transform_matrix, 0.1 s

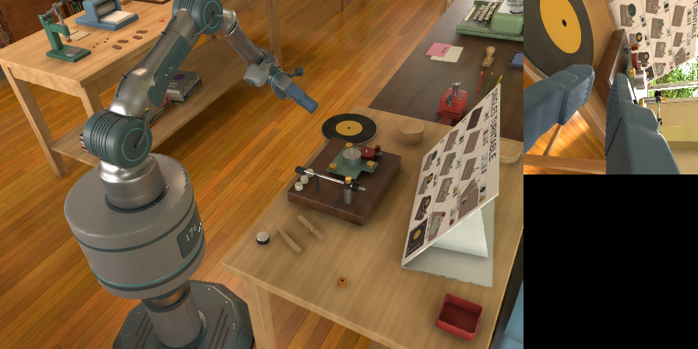R 436 458 90, 80 -53 -29, -9 -58 81, 17. Base. Camera 663 -803 876, -25 73 -63, 97 24 -10
matrix: 0.595 -0.092 0.798 0.436 0.622 -0.577 -0.530 0.458 0.509 0.812 -0.286 0.090; gripper: 0.017
base: 0.000 0.000 0.000

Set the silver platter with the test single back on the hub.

matrix: 0.421 -0.012 0.907 0.417 0.872 -0.269 -0.409 0.491 0.249 0.963 -0.103 0.074
